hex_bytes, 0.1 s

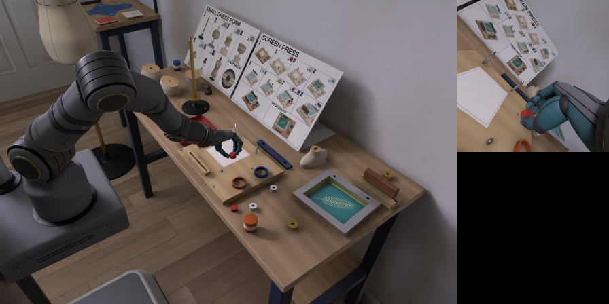R 7 668 796, 31 95 7, 85 -31 43, 14, tips 13 25 104, 18 51 105, 4 52 105. Base. Camera 762, 0 64 77, 100 0 0

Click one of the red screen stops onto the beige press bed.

91379F810888820846FFF800800800800800800800800800800800800
